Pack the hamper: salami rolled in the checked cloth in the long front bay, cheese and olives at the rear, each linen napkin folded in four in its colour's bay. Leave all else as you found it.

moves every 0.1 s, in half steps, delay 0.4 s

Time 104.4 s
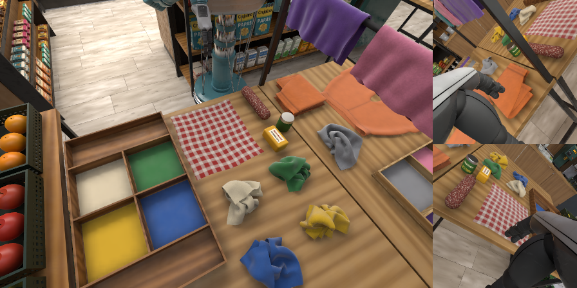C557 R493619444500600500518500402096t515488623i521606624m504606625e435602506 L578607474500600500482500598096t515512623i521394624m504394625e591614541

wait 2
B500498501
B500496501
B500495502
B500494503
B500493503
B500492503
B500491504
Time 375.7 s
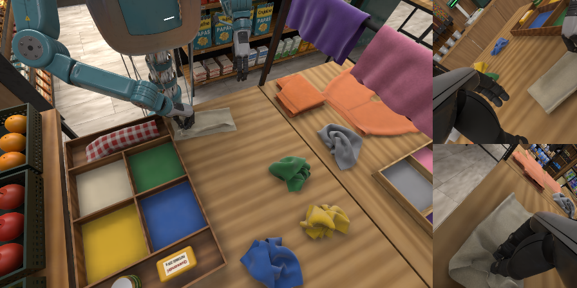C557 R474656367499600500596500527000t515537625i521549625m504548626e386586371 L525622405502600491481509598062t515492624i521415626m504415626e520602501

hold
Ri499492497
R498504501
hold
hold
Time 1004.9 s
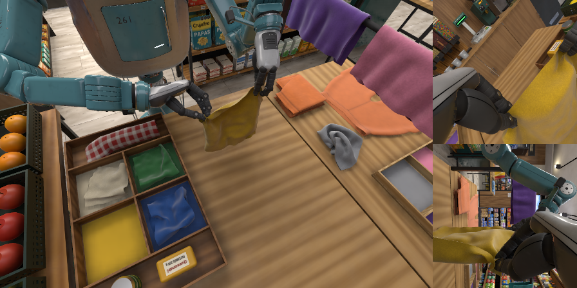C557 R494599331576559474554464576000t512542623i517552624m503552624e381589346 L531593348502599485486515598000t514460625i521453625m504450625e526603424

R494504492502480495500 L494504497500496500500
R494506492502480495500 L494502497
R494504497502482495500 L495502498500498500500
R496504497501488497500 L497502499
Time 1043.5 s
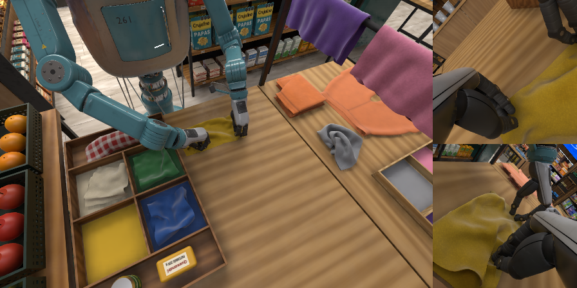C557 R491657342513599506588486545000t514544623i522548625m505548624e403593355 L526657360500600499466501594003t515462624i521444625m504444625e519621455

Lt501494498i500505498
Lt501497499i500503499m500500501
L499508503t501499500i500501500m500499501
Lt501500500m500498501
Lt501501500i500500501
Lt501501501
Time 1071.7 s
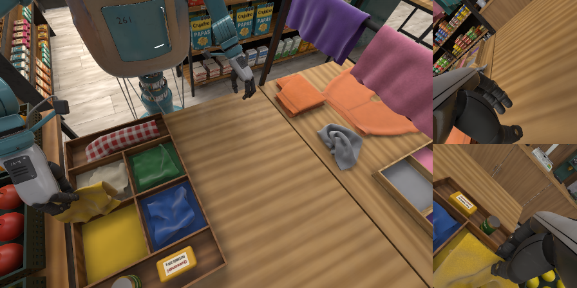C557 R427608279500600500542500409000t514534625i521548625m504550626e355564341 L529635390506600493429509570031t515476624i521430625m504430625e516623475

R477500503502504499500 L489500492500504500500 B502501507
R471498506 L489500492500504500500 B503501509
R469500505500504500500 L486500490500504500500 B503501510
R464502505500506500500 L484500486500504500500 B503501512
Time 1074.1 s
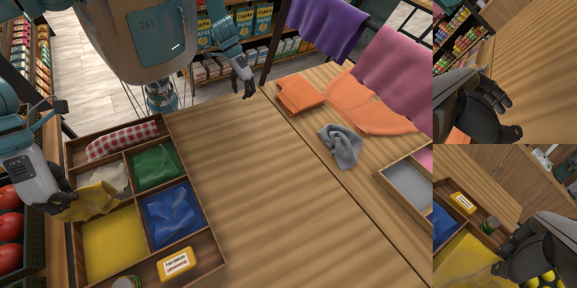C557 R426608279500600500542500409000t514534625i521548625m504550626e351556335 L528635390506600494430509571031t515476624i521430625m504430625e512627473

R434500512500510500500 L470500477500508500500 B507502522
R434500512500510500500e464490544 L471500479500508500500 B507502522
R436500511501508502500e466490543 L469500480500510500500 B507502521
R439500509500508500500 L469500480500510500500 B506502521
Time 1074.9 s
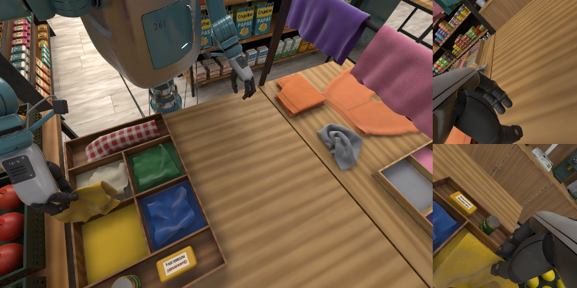C557 R427608279500600500542500409000t514534625i521548625m504550626e355548339 L528635391506600494430509571031t515476624i521430625m504430625e511627473

R452500507500506500500 L478500484500506500500 B505502516
R456500507502506499500 L479500486500506500500 B505502515
R462500509500506500500 L482500487500506500500 B504501513
R464500505500506500500 L483500489500506500500 B504501512
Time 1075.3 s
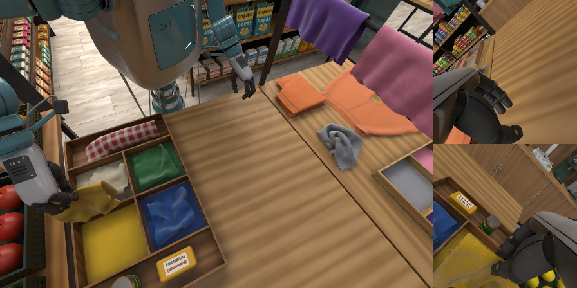C557 R426608279500600500542500409000t514534625i521548625m504550626e357544342 L528635390506600493430509571031t515476624i521430625m504430625e509627473

R466500504e488500524 L486500490500504500500 B503501511
R473500505500504500500 L488502490500504500500 B503501509
R478500505500504500500 L489500492 B502500507
R481500503 L490498494500502500500 B502500506
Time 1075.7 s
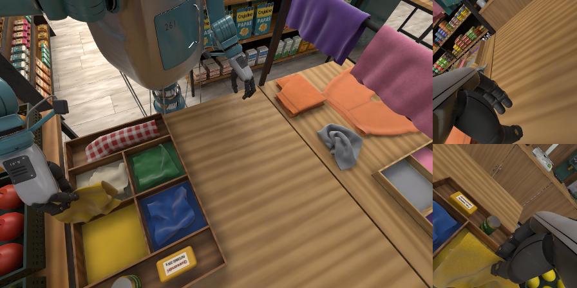C557 R427608279500600500542500409000t514534625i521548625m504550626e359543344 L528635391506600493430509570031t515476624i521430625m504430625e509627473

R485500501 L493500495 B501500505
R491498500500502500500 L496502497500502500500 B501501503
hold
R498500501
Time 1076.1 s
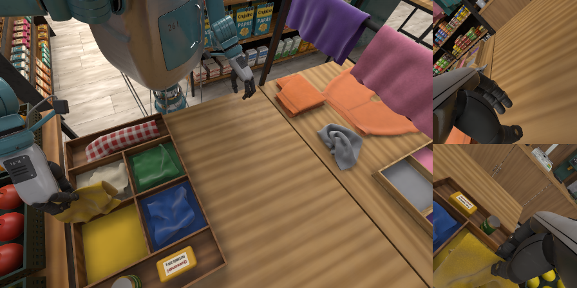C557 R427608279500600500542500409000t514534625i521548625m504550626e361542346 L528635390506600494430509571031t515476624i521430625m504430625e509628473

hold
hold
hold
hold
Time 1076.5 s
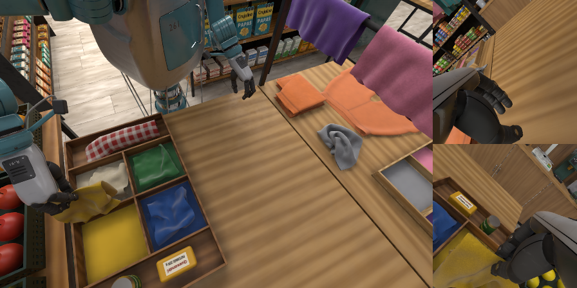C557 R427608279500600500542500409000t514534625i521548625m504550626e361541346 L528635391507600494430509571031t515476624i521430625m504430625e509628473

hold
hold
hold
R503500496
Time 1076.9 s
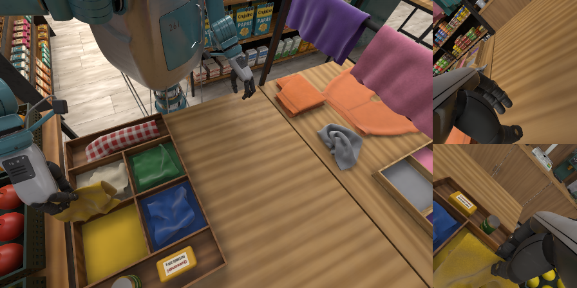C557 R426608279500600500542500409000t514534625i521548625m504550626e361541346 L528635391506600494430509571031t515476624i521430625m504430625e509628473

R504502491
R508504485
R511506483
R511508483
R508510485
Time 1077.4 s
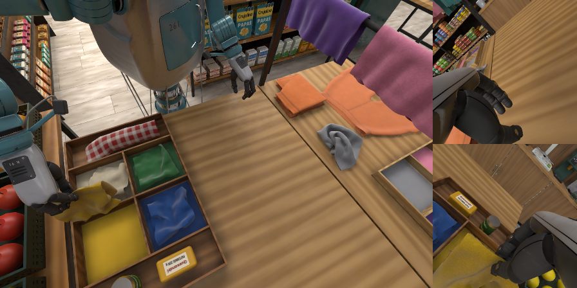C557 R427608278500600500542500409000t514534625i521548625m504550626e362542345 L528635391507600494430509571031t515476624i521430625m504430625e509628473

R507512487
R507512487
R505512488
R504514491
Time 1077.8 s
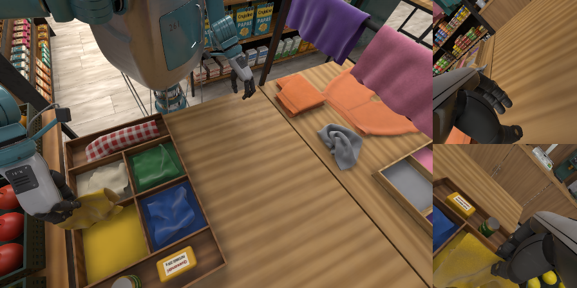C557 R429610275500600500542500409000t514534625i521548625m504550626e363542342 L528635391507600494430509571031t515476624i521430625m504430625e509628473

R504516491
R505518493
R502518495
R501518497
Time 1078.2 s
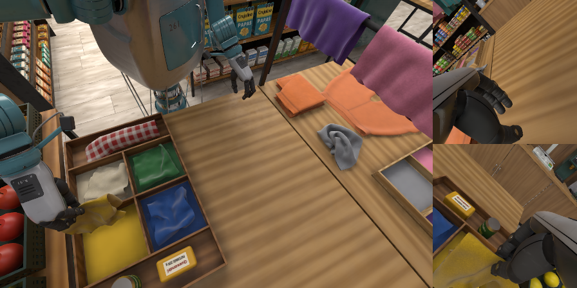C557 R430613272500600500542500409000t514534625i521548625m504550626e365544339 L528635391507600494430509571031t515476624i521430625m504430625e509628473

R500518500
R499520503
R497520504
R498518505
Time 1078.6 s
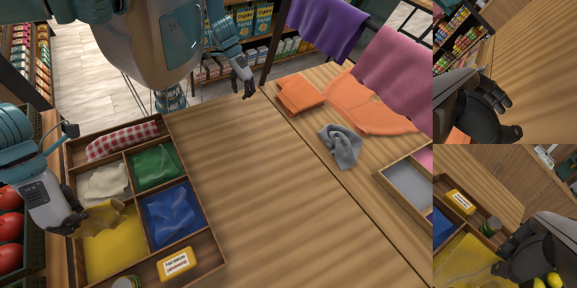C557 R431617271500600500542500409000t514534625i521548625m504550626e367545337 L528635391507600494430509571031t515476624i521430625m504430625e509628473

R497514506
R498510505
hold
hold
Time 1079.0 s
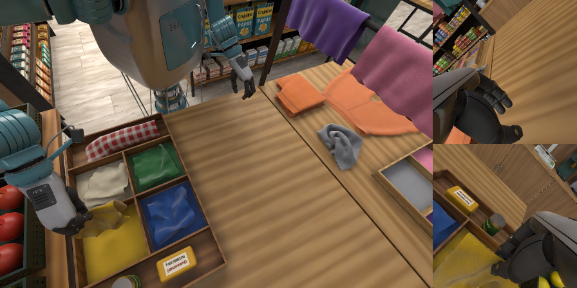C557 R430620272500600500542500409000t514534625i521548625m504550626e367545336 L528635391507600494430509571031t515476624i521430625m504430625e509628473

hold
hold
hold
hold
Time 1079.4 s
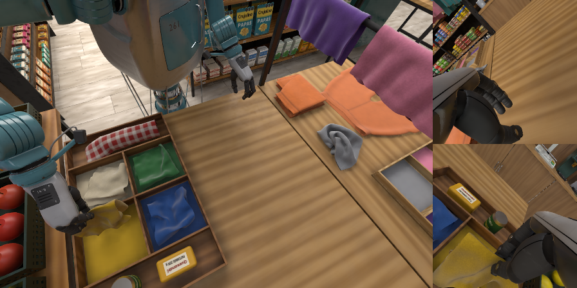C557 R430622273500600500542500409000t514534625i521548625m504550626e367545336 L528635391507600494430509571031t515476624i521430625m504430625e509628473

R497502504
R497504506
R494506510
R493508513500498500500
R494508514
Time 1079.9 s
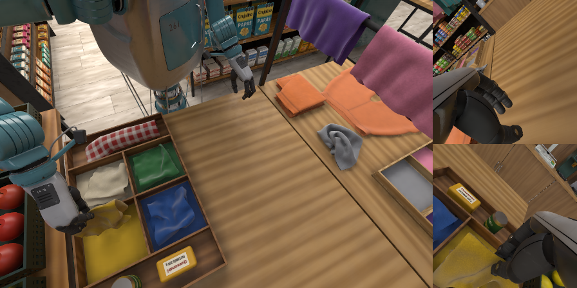C557 R430622273500600500542500409000t514534625i521548625m504550626e367545336 L528635391507600494430509571031t515476624i521430625m504430625e509628473

R494506514
R492504515
R491504518
R493504517
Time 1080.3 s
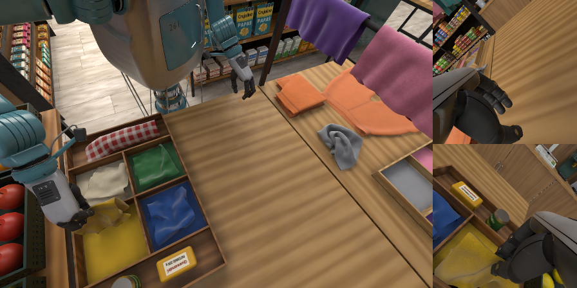C557 R429624275500600500542500409000t514534625i521548625m504550626e366545338 L528635391507600494430509571031t515476624i521430625m504430625e509628473

R494502514e490506514
R495506512e492508511
R495510507
R497510504
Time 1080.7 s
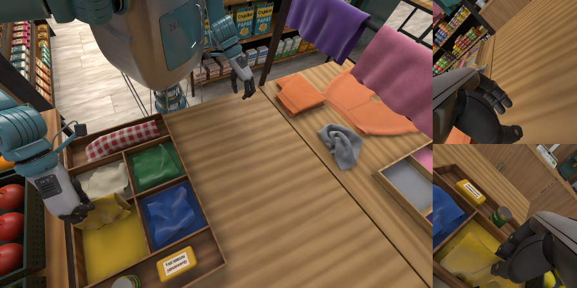C557 R427625279500600500543500409000t514534625i521548625m504550626e364545341 L528635391507600494430509571031t515476624i521430625m504430625e509628473

R500510500
hold
R500502500
hold
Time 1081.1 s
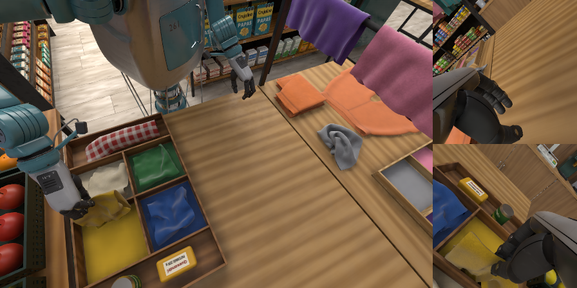C557 R426626281500600500543500410000t514534625i521548625m504550626e363546342 L528635391506600494430509571031t515476624i521430625m504430625e509628473

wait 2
R501504497
R503508496
R503512494
R504514491
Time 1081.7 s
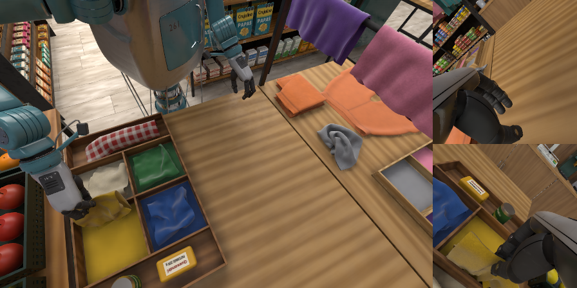C557 R426627281500600500542500409000t514534625i521548625m504550626e363546342 L528635391507600494430509571031t515476624i521430625m504430625e509628473

R506512490500502500500
R507510487
R508510485
R507508483
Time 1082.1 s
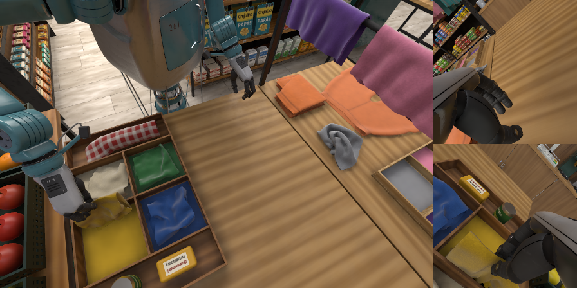C557 R427629279500600500543500409000t514534625i521548625m504550626e364547340 L528635391507600494430509571031t515476624i521430625m504430625e509628473

R507508483
R508508485
R508510485
R506510486
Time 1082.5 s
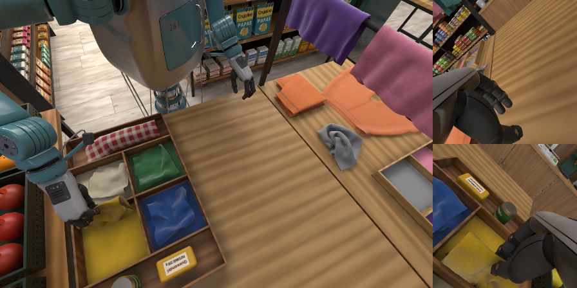C557 R428632276500600500542500409000t514534625i521548625m504550626e366549336 L528635391507600494430509571031t515476624i521430625m504430625e509628473

R506510486498500501500
R506510486
R507510483
R508510485
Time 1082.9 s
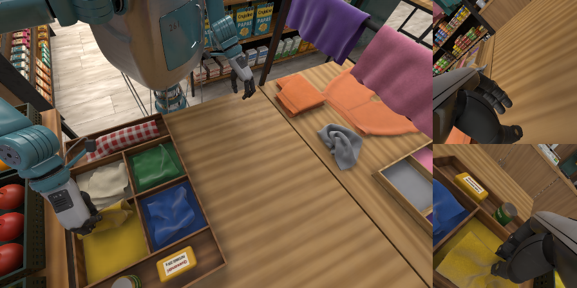C557 R430633273500600500542500409000t514534625i521548625m504550626e368550334 L528635391507600494430509571031t515476624i521430625m504430625e509628473

R506510486
R507512487
R506512486
R506512486
